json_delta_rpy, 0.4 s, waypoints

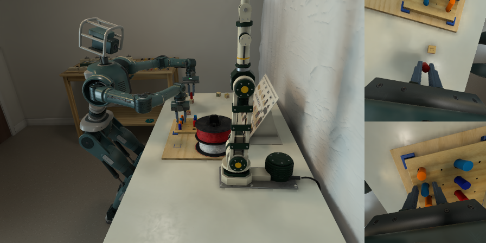R 485 -101 49, 0 -1 -100, 100 1 0, 36. L 532 149 123, 1 -34 -94, -100 0 -1, 16. Base. Camera 692 -1630 786, -12 89 -44, 99 10 -6

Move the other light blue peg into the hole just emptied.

{"right": {"position": {"x": -1.1, "y": -1.7, "z": -0.4}, "rotation": {"roll": 0.1, "pitch": 0.0, "yaw": 0.0}, "grip": 0.00}, "left": {"position": {"x": 0.0, "y": 0.1, "z": 0.1}, "grip": 0.00}, "base": {"forward": -0.1, "left": 0.2, "turn_left": 0.0}}
